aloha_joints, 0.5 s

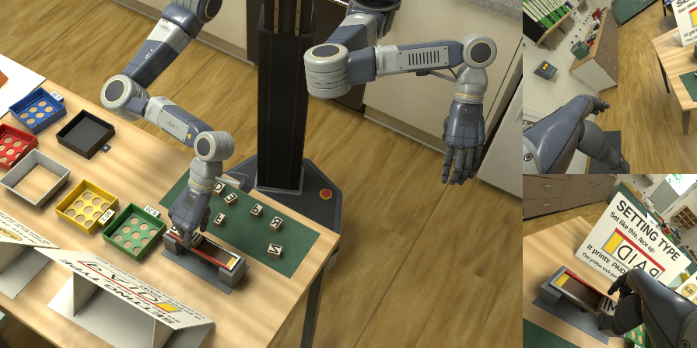R joints 28 63 -78 87 26 -91 75, 577 -139 99, 0 0 -100, 91 -42 0, 23, tips 16 21 124, 16 74 126, 7 43 67, -10 40 58, -22 40 54. L joints -14 105 74 107 -71 -102 -89, 422 398 300, 0 0 -100, -100 0 0, 96, tips 15 12 123, 21 -106 124, 4 -106 125, -13 -107 122, -28 -104 102. Torso joints 631. Base. Camera 1327 100 1408, -59 -7 -81, -13 99 1
[-0.247, 1.830, 1.300, 1.867, -1.245, -1.776, -1.557, 1.00, 0.015, 0.012, 0.123, 0.021, -0.106, 0.124, 0.004, -0.106, 0.125, -0.013, -0.107, 0.122, -0.028, -0.104, 0.102, 0.492, 1.097, -1.363, 1.520, 0.448, -1.581, 1.316, 0.24, 0.016, 0.021, 0.124, 0.016, 0.074, 0.126, 0.007, 0.043, 0.067, -0.010, 0.040, 0.058, -0.022, 0.040, 0.054, 0.631, 0.000, 0.000, 0.000]

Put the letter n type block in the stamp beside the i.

[-0.246, 1.831, 1.299, 1.866, -1.246, -1.777, -1.556, 1.00, 0.015, 0.012, 0.123, 0.021, -0.106, 0.124, 0.004, -0.106, 0.125, -0.013, -0.107, 0.122, -0.028, -0.104, 0.102, 0.516, 1.142, -1.369, 1.581, 0.557, -1.468, 1.104, 0.24, 0.016, 0.021, 0.124, 0.016, 0.074, 0.126, 0.006, 0.044, 0.073, -0.010, 0.041, 0.064, -0.021, 0.039, 0.059, 0.630, 0.000, 0.000, 0.000]
